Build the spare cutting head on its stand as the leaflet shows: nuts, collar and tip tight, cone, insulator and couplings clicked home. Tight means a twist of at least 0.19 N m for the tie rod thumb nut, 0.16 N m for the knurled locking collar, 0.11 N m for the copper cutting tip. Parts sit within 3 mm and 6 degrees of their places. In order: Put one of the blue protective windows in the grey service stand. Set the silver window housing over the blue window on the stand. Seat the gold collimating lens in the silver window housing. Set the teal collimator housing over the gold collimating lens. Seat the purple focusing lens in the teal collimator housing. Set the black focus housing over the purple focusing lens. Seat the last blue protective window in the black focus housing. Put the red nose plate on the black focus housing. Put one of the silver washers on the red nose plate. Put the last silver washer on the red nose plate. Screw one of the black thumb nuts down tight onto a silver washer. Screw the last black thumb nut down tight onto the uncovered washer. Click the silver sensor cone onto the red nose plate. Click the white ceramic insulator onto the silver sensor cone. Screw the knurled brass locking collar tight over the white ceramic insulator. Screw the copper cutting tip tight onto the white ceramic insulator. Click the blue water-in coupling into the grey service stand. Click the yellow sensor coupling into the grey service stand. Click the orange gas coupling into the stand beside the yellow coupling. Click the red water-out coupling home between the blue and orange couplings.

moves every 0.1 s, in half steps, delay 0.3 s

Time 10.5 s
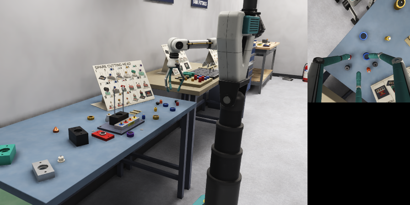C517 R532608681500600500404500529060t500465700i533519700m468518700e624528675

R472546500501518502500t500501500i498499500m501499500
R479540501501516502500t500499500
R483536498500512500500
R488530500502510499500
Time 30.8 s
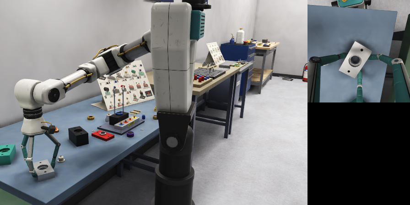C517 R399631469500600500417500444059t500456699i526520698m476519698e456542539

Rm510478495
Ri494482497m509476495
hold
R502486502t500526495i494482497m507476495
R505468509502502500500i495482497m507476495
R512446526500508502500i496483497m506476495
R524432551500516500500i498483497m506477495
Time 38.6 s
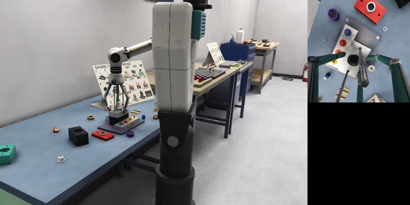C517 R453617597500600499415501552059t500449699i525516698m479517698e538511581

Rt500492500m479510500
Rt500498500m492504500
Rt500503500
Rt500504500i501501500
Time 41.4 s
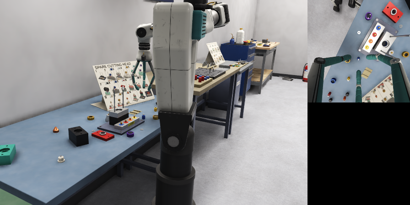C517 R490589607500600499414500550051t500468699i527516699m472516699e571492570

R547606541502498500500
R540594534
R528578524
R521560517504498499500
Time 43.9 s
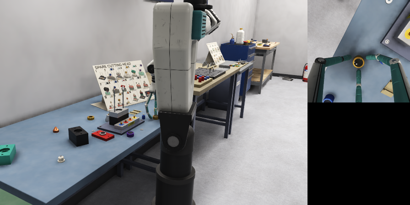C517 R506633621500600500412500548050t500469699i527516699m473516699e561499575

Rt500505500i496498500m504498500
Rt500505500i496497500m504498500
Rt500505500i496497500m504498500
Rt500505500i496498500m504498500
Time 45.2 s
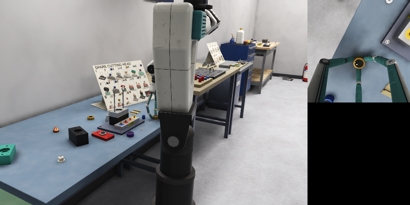C517 R506633621500600500412500548030t500480699i519511699m481511699e560499575

R497474494
R495450491
R483418480
R471400468
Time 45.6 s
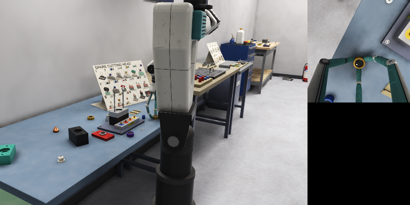C517 R506633621500600500412500548030t500480699i519511699m481512699e560499575

R459386458
R450380451
R445380448
R441380446e517496491
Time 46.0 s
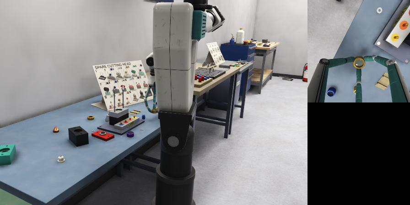C517 R503620618500600500412499548030t500480699i519511699m481512699e565496573

R439382445
R437384443498502500500
R433388444
R425392445
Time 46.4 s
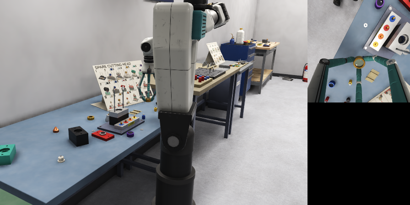C517 R494602610500600501412499548030t500480699i519511699m481512699e569492571

R413402447t500511497i482490494m518491494
R401416451
R392440458
R390466467
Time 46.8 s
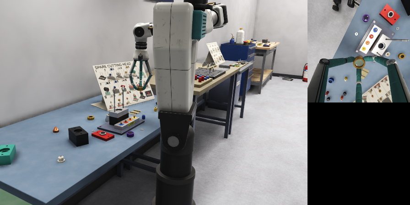C517 R482584602499600500413499549030t500480699i519511699m481512699e569493571

R399494477
R416518483
R448546488
R474572492
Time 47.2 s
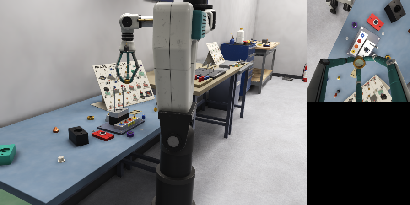C517 R465575596500600500413500549030t500480699i519511699m481512699e558497576

R493596495
R500612498
R502612498
R502602498
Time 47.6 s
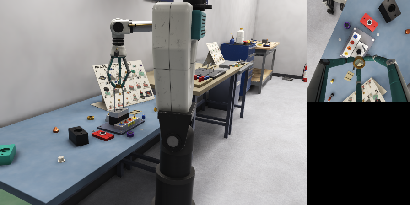C517 R456583594500600499413500549030t500480699i519511699m481512699e547502579

R501582496
R502564498
R502538498
Ri481491493
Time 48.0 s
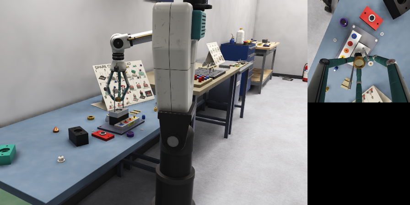C517 R456601594500600499413500549030t500480699i519511699m481512699e545505580

hold
hold
hold
R501504496
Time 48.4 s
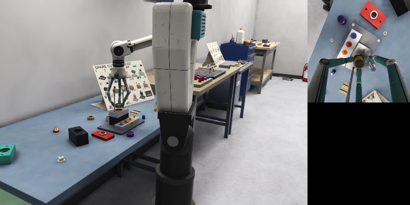C517 R456608594500600500413500549030t500480699i519512699m481512699e543506580

R503510495
R503514495
R504516497
R502516498
R502516498
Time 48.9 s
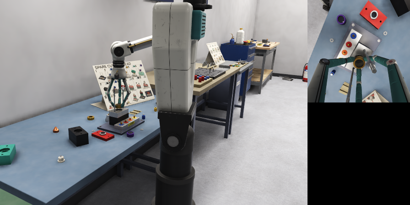C517 R456609594500600500413500549030t500480699i519512699m481512699e543507580

hold
hold
hold
Rt500508498i487493496m514494496
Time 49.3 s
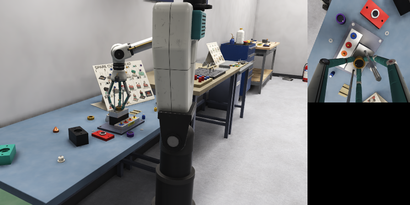C517 R456612594500600500413500549030t500480699i519512699m481512699e543507580

Rt500503500i495497499m505498499
Rt500499500i501500500m499500500
Rt500499500i501501500m499501500
Rt500498500i501501500m498501500
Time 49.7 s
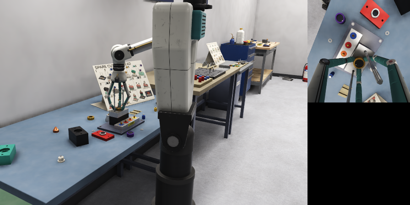C517 R456612594499600500413500549030t500480699i519512699m481512699e542507580

Rt500498500i502501500m498501500
Rt500494500i505503500m495503500
Rt500492500i506503500m494503500
Rt500492500i506503500m494503500
Rt500497500i505502500
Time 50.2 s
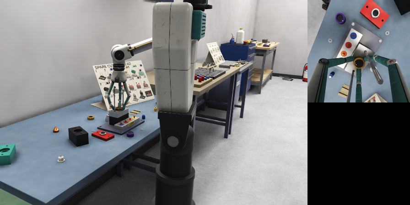C517 R456612594500600500413500549035t500477699i521513699m479513699e542507580

R502494498t500501500i503501501m497502501
R502474498
R502446498
R499412496i498499500m502499500
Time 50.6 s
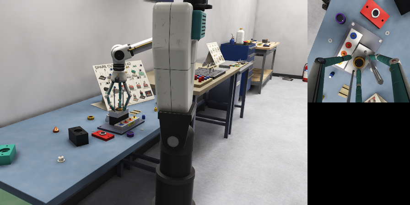C517 R456613594500600500413500549049t500469699i527516699m473515699e542507580

R499384496i497499500m503498500
R501372496
R502370498t500496501i502501500m498501500
R501386494t500490501i508504500m492504500
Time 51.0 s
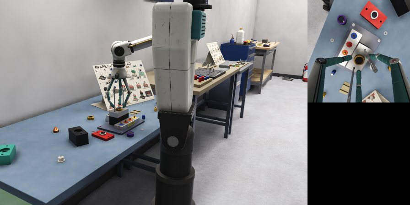C517 R457606594499600500413500549050t500471699i528516700m472517700e544506580

R494404489t500485500i513507500m488507500
R475428471500494498500t500483500i515509500m485508500
R452450451500490498500t500486500i512507500m488507500
R428472426500484498500t500492500
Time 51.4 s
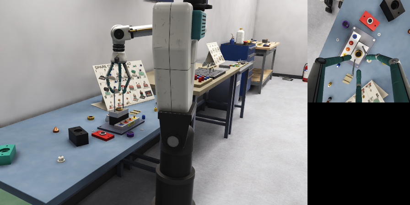C517 R456586594499600500413499549054t500467700i529517700m471517700e547502579

R411492411500482500500e415532513
R401508400500480500500e402536509
R399520398502480500500e393536504
R397528397502478500500e389540499
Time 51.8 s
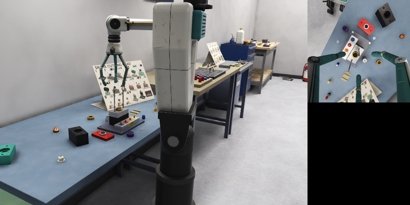C517 R450577588500600500411500545090t500448700i544525700m456525700e542504580

R399534398500478500500e390540493
R399538398500478502500e391540487
R399540400500478502500
R399540398500478502500
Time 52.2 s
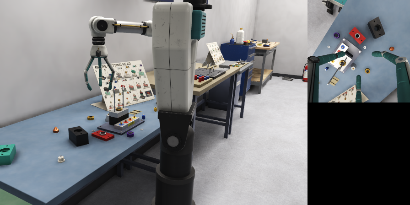C517 R434580572500600500406500535091t500447700i545526700m455526700e525510581

R399542400500480500500
R399542398500480500500
R399542400500478502500
R399542400500478502500e395534448
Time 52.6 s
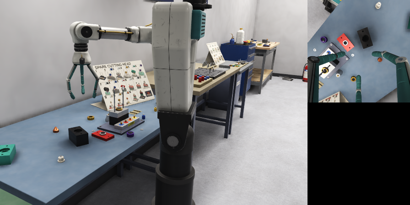C517 R417586557500600500403500523091t500447700i545526700m455526700e506517579

R401542400500478502500e396530441
R399542400500478502500e395528433
R401542400500478502500e395528425
R401542400500478502500e398526419
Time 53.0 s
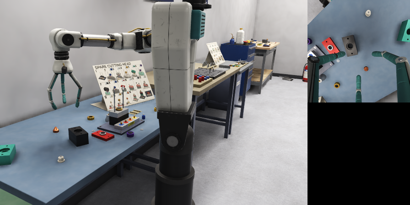C517 R401594541501600500401501511091t500447700i545526700m455526700e487524571

R401542400500480502500e401524410
R401544400500480502500e404522402
R401546400500480502500e406518393
R402548402500478502500
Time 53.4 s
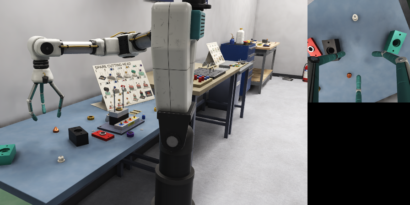C517 R384601525501600500400501499091t500447700i545526700m455526700e469528559

R406548405500478502500
R416548416503480504500
R428546426503484504500
R445542444503488504500
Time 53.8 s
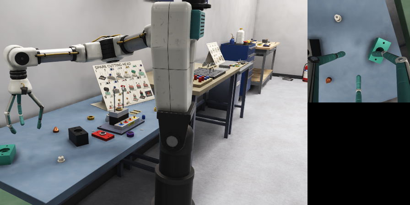C517 R368609509501600499401501487091t500447700i545526700m455526700e453531542

R461536457500490502500
R478522475
R490510485
hold
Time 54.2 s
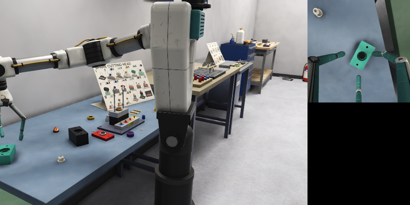C517 R355617497501600500403501478091t500447700i545526700m455526700e443533523

hold
hold
hold
R502514500
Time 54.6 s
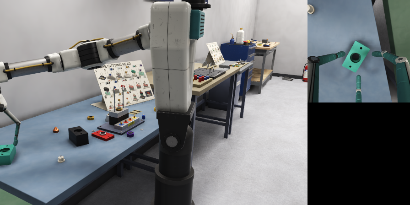C517 R352620494500600500403500475091t500447700i545526700m455526700e440534517

R502530498500498500500
R502542498
R504538497
R504526497
hold
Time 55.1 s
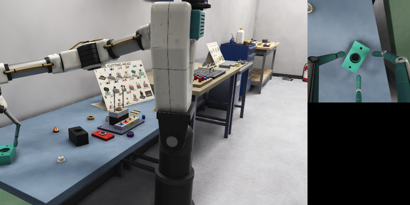C517 R352622494500600500403500475091t500447700i545526700m455526700e440535516

hold
Rt500502500i498499500m502499500
Rt500505500i496498500m504498500
hold
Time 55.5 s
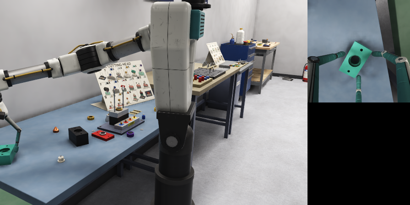C517 R352628494500600500403500474091t500447700i545526700m455526700e440537514

Rt500505500i496497500m504498500
Rt500505500i496497500m504498500
Rt500505500i496497500m504498500
Rt500500499i495498500m504497500
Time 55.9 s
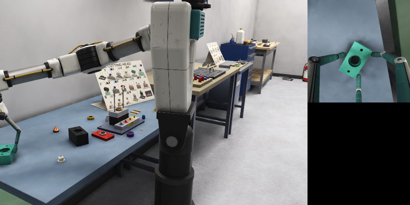C517 R352628494500600500403500474083t500452700i541524700m459524700e440537514

Rt500499500i495498500m504497500
Ri495497500m505497500
Ri495497500m505497500
Ri495497500m505497500
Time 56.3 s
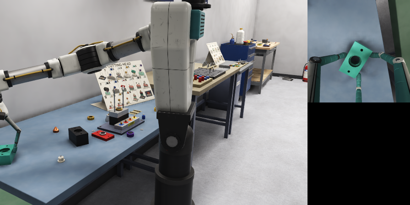C517 R352628494500600500403500474075t500454699i536521700m463521700e440537514

Ri495497500m499500500
Ri495496499
Ri495496499
hold
Ri499498499m502499499
Rt500509498i490492497m512493497
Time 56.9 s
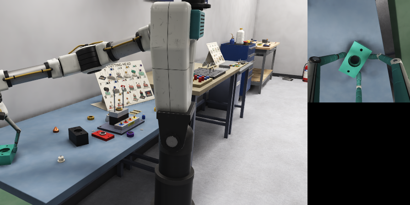C517 R352628494500600500403500474069t500452700i530519700m466520700e440537514

Rt500518497i480486494m522487495
Rt500523495i473482491m525484493
Rt500523496i479482493m517485495
Rt500527495i485480494m511483496
Rt500525496i491479495m507483496
Ri492478495m506482496
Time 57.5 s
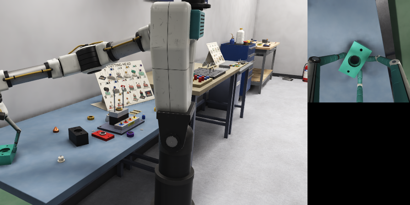C517 R352628494500600500403500474053t500454699i519518698m479518698e440537514

hold
Ri493477495m505481496
hold
Ri495477495m504481497
hold
Ri497476496m503482497
hold
Ri497478496m501481497
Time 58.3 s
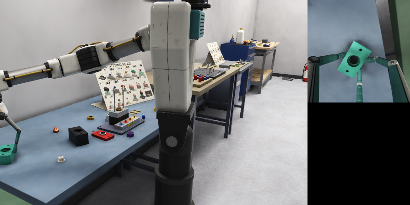C517 R352628494500600500403500474051t500452699i517515697m480515697e440537514

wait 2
R511476504500502500500
R518456513500504500500
R535434533500510502500e525478583
R555418552500514502500
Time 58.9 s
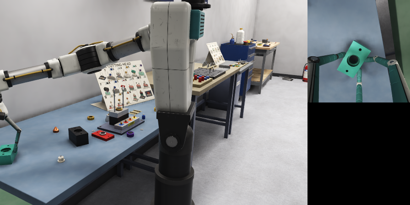C517 R352628494500600500403500474051t500451699i517514698m480514698e440537514

R576418571500516500500
R586422582500518498500
R593426589500520498500
R595428590500520498500
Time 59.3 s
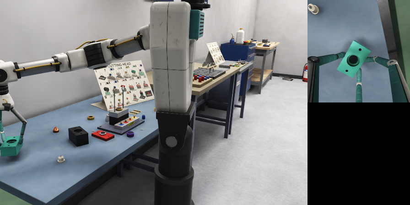C517 R357619500499600500402499480051t500451699i517514698m479513698e444535526

R595430592500520498500e585472604
R595432592500520498500e586470596
R595434592500522498500e588468587
R597434592500522498500e592468581
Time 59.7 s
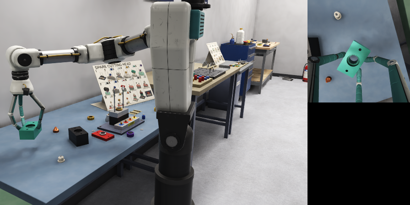C517 R372608515499600500400499490051t500451699i517514698m479513698e457532546

R597434592500520498500e595464574
R597434592502520498500
R597434592500520498500
R597434592500520498500
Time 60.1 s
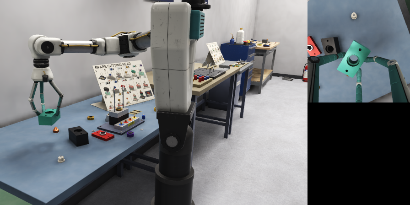C517 R387598530499600500400499502051t500451699i517514698m479513698e472527561

R597434592500522498500
R597434590500520498500
R597434590502520498500
R597434592502520498500
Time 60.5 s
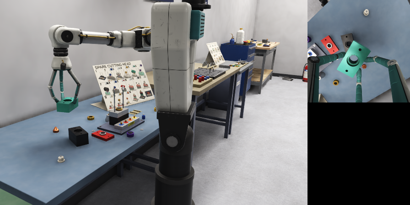C517 R402588546499600500401499513051t500451699i517514698m479513698e489522572

R597436592500522498500
R599440592500522498500
R602444593500520498500
R602452595500520498500
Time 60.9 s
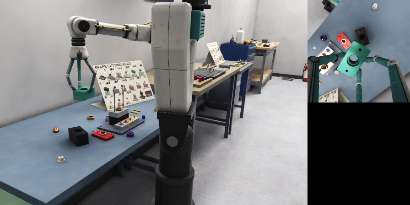C517 R418579561499600500403499525051t500451699i517514698m479513698e506515579

R602464595500520498500
R600478594500520498500
R590492587502518498500
R581502578502516498500
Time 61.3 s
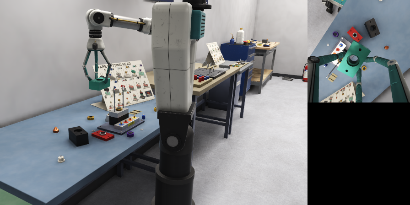C517 R434571577499600500407499536051t500451699i517514698m479513698e524509581

R564510561502514498500
R548512545
R530508526500506500500
hold
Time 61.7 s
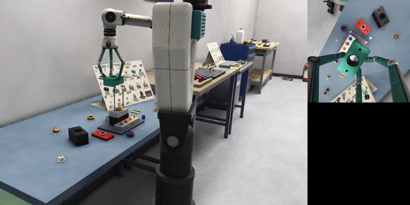C517 R448571591500600500411500545051t500451699i517514698m479513698e538505581

hold
hold
hold
hold
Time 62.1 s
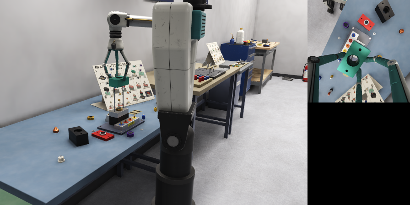C517 R453573596500600500412500548051t500451699i517514698m479513698e544503580

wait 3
R499494496
R495496497500498498500
R493500497499498496500
R495504497
R499508496
R501508496
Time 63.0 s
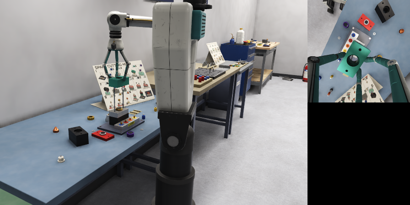C517 R452573596500600500412500548051t500451699i517514698m479513698e544503580

R503508495
R501508496
R501508496
R502504498
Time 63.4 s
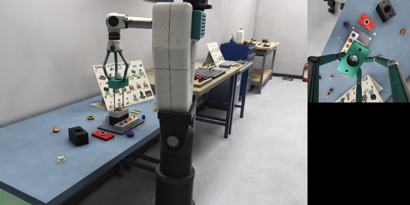C517 R452575596501600500412501547051t500451699i517514698m479513698e542504580

hold
hold
hold
R501512496
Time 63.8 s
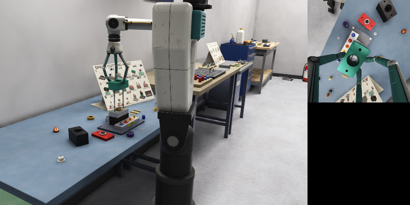C517 R452577596501600500412501547051t500451699i517514698m479513698e542504580

R501532496t500529495m501483497
R501556496
R502570498
R502582498
R502586498
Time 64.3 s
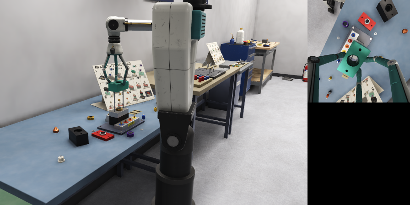C517 R452580596502600500412501547051t500451699i517514698m479513698e542504580

R501584496
R501578496
R501562496
R501546496
